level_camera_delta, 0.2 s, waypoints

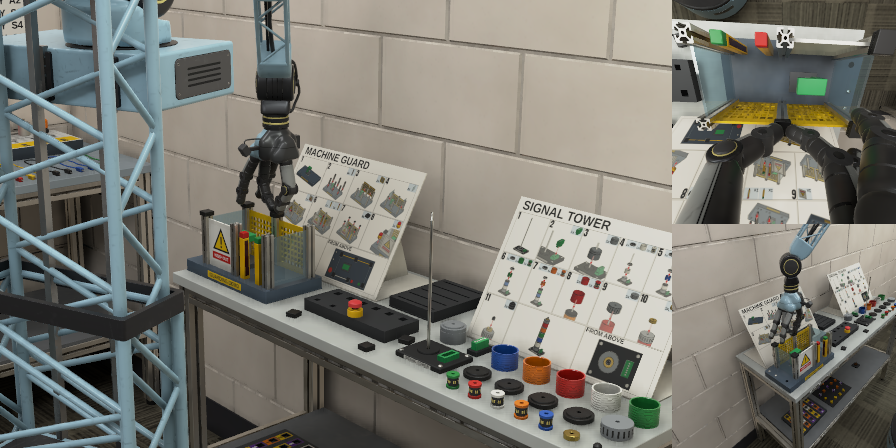R -136 627 2359, -1 100 1, -65 -2 76, 2, tips 0 -13 175, 30 95 176, 0 12 178, -30 103 173. Camera 802, 0 28 96, 100 0 0

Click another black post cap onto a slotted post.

R500504499500500500498t500516492i500507496m500473485r500510494
